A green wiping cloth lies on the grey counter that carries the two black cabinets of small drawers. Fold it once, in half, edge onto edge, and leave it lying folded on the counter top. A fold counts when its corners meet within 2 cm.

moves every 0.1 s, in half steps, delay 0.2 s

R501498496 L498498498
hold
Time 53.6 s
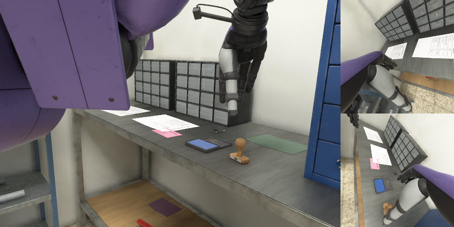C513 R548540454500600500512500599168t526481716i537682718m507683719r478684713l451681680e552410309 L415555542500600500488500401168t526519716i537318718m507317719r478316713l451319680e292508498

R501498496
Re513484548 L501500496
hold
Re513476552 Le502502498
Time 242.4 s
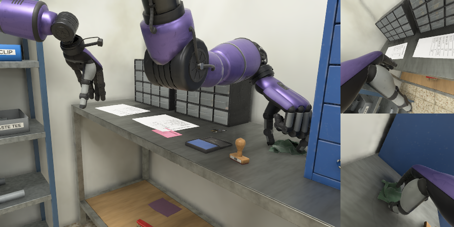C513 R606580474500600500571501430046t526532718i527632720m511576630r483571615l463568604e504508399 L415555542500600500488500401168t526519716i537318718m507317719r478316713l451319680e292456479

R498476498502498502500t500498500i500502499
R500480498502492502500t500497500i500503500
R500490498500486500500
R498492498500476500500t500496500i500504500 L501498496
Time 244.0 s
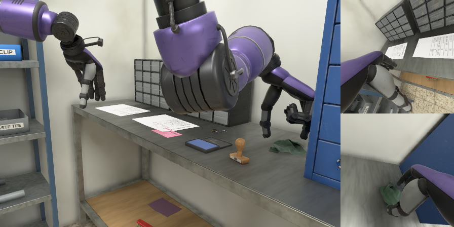C513 R606570476498600499600502503070t526516718i527648720m511576630r483571615l463568604e516515365 L415555542500600500488500401168t526519716i537318718m507317719r478316713l451319680e292456479

R506490503504466503500
R505496505504470501500
R508498503504478501500
R504502501504488501500
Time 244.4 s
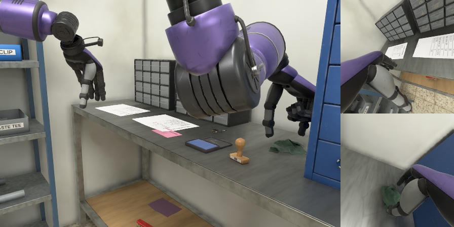C513 R607569477498600498596503529070t526516718i527648720m511576630r483571615l463568604e522514356 L415555542500600500488500401168t526519716i537318718m507317719r478316713l451319680e292456479

R504502499
R500504498502500500500
R500502498
R500500498
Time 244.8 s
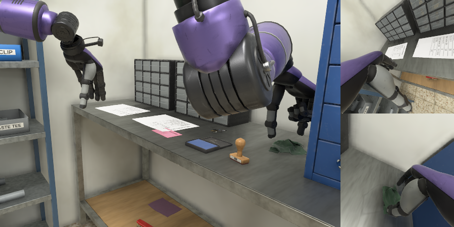C513 R608570478497600499594503534070t526516718i527648720m511576630r483571615l463568604e524513354 L415555542500600500488500401168t526519716i537318718m507317719r478316713l451319680e292456479

hold
hold
R500506498t500497500i500503500
R500516498502500498500
R499520496
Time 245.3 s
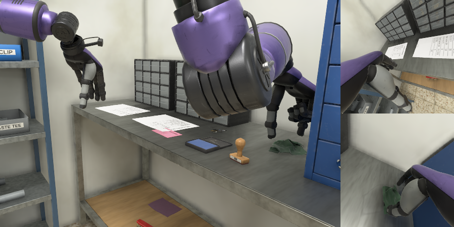C513 R608570478498600499594503534071t526515718i527649720m511576630r483571615l463568604e524513354 L415555542500600500488500401168t526519716i537318718m507317719r478316713l451319680e292456479

R499520494
R501516496500500498500e505496519
R500518498
R500518498503498496500
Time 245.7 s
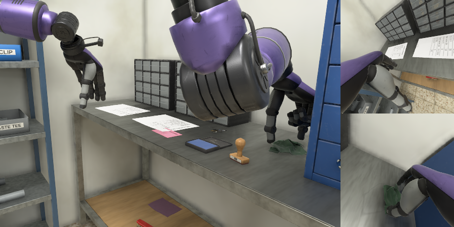C513 R608574477498600499594502534074t526513718i526651720m511576630r483571615l463568604e523514353 L415555542500600500488500401168t526519716i537318718m507317719r478316713l451319680e292456479

R499518496
R499514496
R499508496
hold
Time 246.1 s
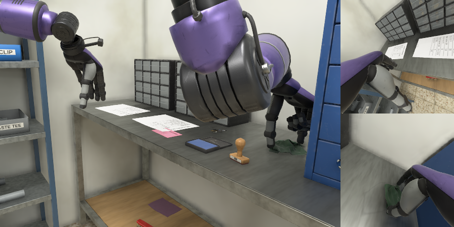C513 R608578477500600500594500535074t526513718i527651720m511576630r483571615l463568604e522514351 L415555542500600500488500401168t526519716i537318718m507317719r478316713l451319680e292456479

R501500496
hold
hold
R498500498
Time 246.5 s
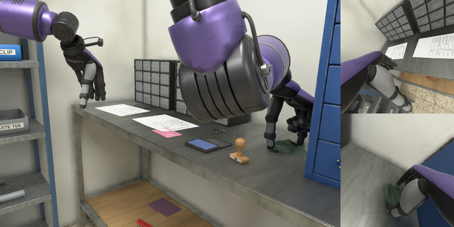C513 R608579477500600500594500535074t526513718i527651720m511576630r483571615l463568604e522514351 L415555542500600500488500401168t526519716i537318718m507317719r478316713l451319680e292456479

R500504498
R500508498
R498510498
R496510497
hold
